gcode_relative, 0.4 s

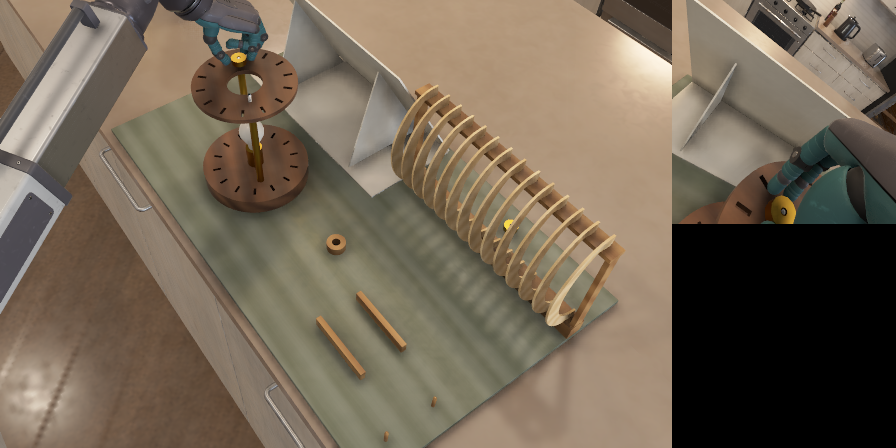R 728 341 1171, 0 0 -100, 99 -14 0, 23, tips 15 26 122, 24 62 122, 6 67 123, -8 30 74, -17 30 64. Base. Camera 335 -505 1918, 35 49 -80, 82 -58 0

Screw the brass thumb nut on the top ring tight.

G91 G1 X0.0 Y0.0 Z0.0 A0.0 B0.0 C0.0 S26.5
M100 (index) 0.0 3.0 0.6
M100 (middle) 0.0 1.3 0.0
M100 (ring) 0.0 1.0 2.1
M100 (little) -1.1 1.1 3.0
